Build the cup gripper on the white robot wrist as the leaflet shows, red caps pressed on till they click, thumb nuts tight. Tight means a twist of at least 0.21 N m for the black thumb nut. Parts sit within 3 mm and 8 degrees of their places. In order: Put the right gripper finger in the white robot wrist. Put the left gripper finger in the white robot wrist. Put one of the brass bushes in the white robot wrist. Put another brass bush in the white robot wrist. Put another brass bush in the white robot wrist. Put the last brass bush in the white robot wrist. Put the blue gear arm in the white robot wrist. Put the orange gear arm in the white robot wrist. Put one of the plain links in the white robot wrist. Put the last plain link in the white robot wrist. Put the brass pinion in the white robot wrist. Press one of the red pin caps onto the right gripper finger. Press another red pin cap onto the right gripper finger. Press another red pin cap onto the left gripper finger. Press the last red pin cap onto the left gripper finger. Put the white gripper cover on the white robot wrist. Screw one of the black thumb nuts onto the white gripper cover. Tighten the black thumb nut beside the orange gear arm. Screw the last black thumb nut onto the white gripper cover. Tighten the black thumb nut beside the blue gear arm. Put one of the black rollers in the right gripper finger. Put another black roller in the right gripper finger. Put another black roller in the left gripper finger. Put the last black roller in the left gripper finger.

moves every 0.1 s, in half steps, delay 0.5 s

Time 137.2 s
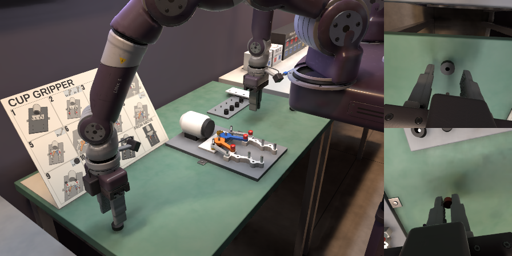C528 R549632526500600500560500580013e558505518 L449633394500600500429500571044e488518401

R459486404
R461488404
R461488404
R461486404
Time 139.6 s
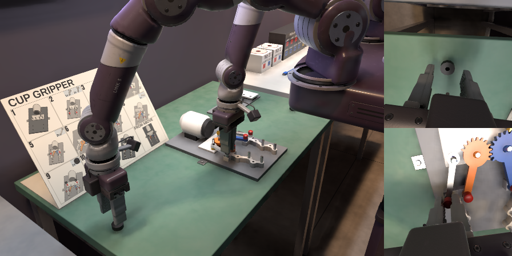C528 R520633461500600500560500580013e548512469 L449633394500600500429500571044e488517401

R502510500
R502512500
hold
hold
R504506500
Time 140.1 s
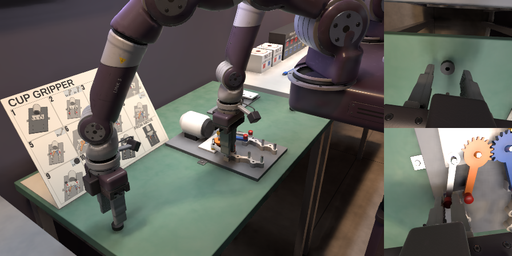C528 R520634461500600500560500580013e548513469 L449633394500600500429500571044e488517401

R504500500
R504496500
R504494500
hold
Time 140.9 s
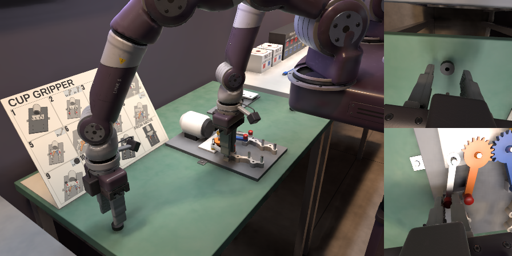C528 R520634461500600500560500580013e548512469 L449633394500600500429500571044e488518401

R502502500
R504504500500500500510
R504502500500500500507
hold
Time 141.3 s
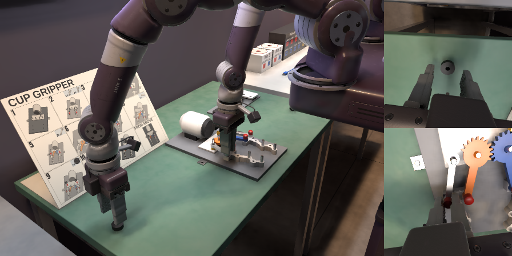C528 R520634461500600500560500580013e548512469 L449633394500600500429500571044e488517401

hold
hold
R502498500
hold
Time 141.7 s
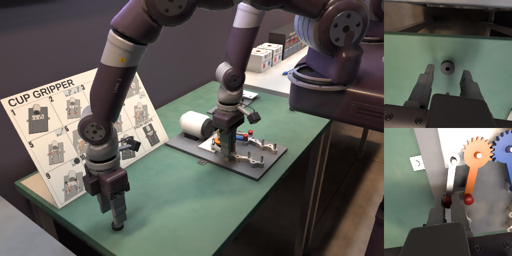C528 R520634461500600500560500580013e548513469 L449633394500600500429500571044e488517401

hold
R502478500
R504456504
R509450518
R514458537500500500540
R519474557500500500540
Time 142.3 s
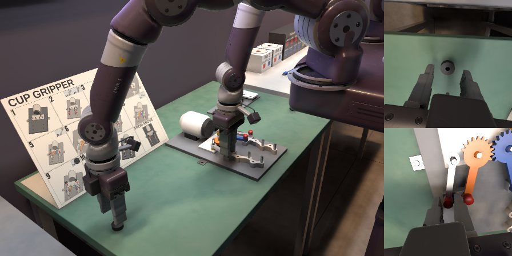C528 R520634461500600500560500580020e548513469 L449633394500600500429500571044e488517401

R523490573500502500540
R528500585500502498516
R529502596
R531500600502500500500
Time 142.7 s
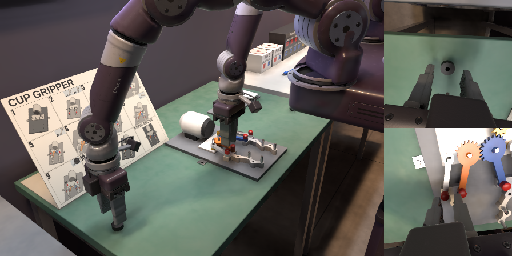C528 R521626464500600500560500580020e550506470 L449633394500600500429500571044e488518401

R533500600
R533500600502502500500
R533500602
R533500602
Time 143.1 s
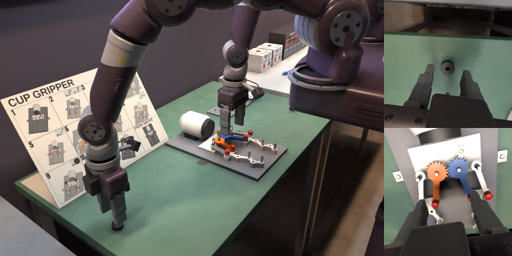C528 R526624483500600499560501580070e551501485 L449633394500600500429500571044e488518401

R533502602
R533502602
R533500600
R531500600502502500500
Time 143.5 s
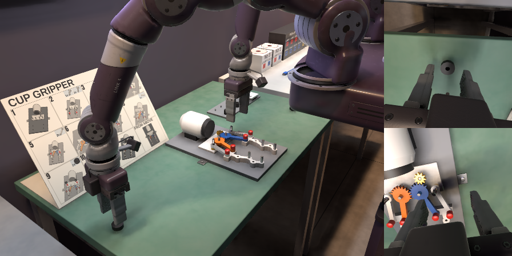C528 R533624505500600499561501579070e554500501 L449633394500600500429500571044e488518401

R531500602
R533500602
R533500602504502498500
R533502600
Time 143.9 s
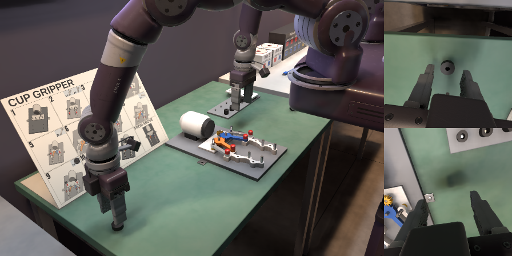C528 R539625526500600499561501579070e559500517 L449633394500600500429500571044e488518401

R531500602
R531500600
R531500596
R526504581502502500500
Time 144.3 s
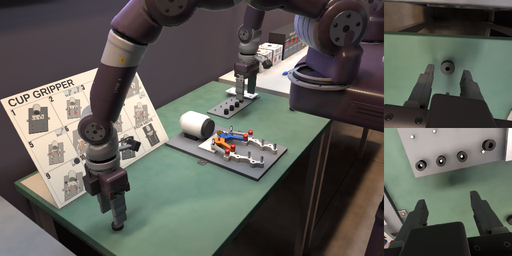C528 R545625545499600499562501579070e565502528 L449633394500600500429500571044e488518401

R521508563
R514518545
R509528526
R505520512
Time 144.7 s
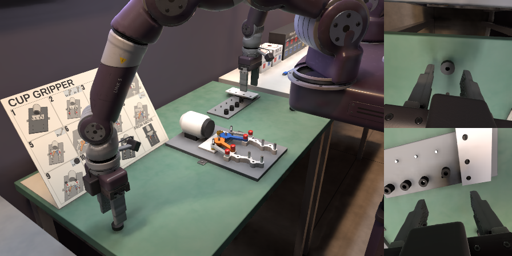C528 R552625569500600499562501578070e574506543 L449633394500600500429500571044e488518401

hold
hold
hold
R504510496
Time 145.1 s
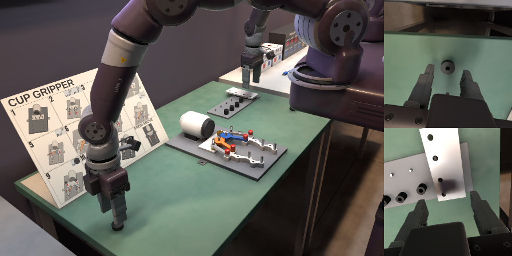C528 R555629579500600499563501578070e576513548 L449633394500600500429500571044e488518401

R506524492
R508532492
R506534494
R504530496
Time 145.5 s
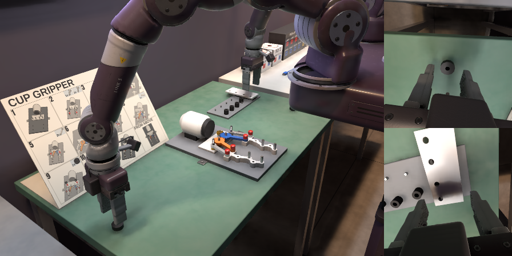C528 R555630580500600500563500578070e577514549 L449633394500600500429500571044e488518401

R502520500
R502508500
hold
R502500498500500500460
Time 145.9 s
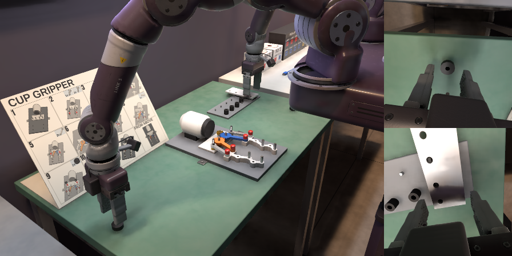C528 R556637578500600500563500578070e576519549 L449633394500600500429500571044e488518401

R502500500500500500460
R502498500500500500460
R502498500500500500490
R502498500500500500490
